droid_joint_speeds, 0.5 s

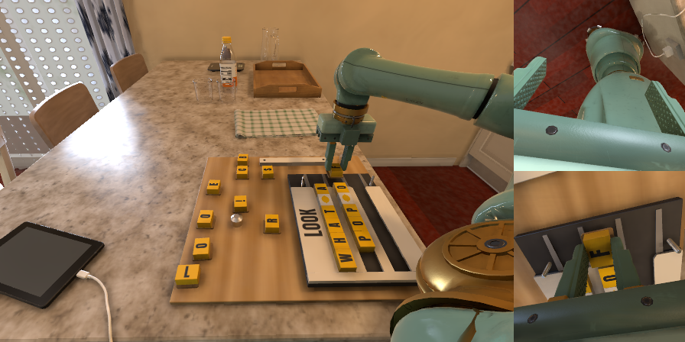R joints 59 98 -47 103 133 -111 -92, 368 -543 67, 1 2 -100, -70 -71 -2, 26. L joints 148 46 -86 114 -96 139 -156, 320 189 315, 0 0 -100, 0 -100 0, 110. Torso joints 275. Base. Head -45 36. Camera 153 -62 406, 57 -57 -59, -71 -71 0

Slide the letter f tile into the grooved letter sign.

[-0.01, 0.00, -0.02, -0.01, -0.01, 0.02, -0.03, 1.00, 0.00, 0.00, 0.00, 0.00, 0.00, 0.00, 0.00, 0.00, 0.000, 0.000, 0.000, 0.000, 0.00, 0.00]
